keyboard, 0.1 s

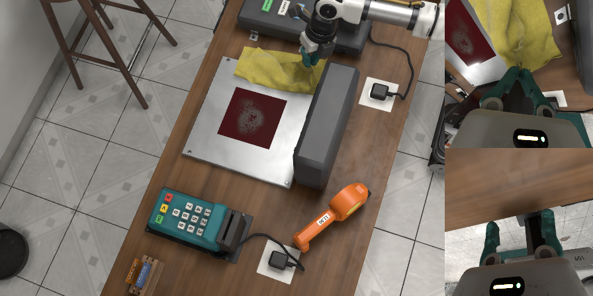R 392 1198 911, -1 100 0, 36 0 93, 72. L 48 1163 678, -23 96 -18, 87 29 40, 1. Camera 1256, -13 92 37, 99 14 0

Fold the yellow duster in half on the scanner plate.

L> d4 f3 w2 e3 l2 x1
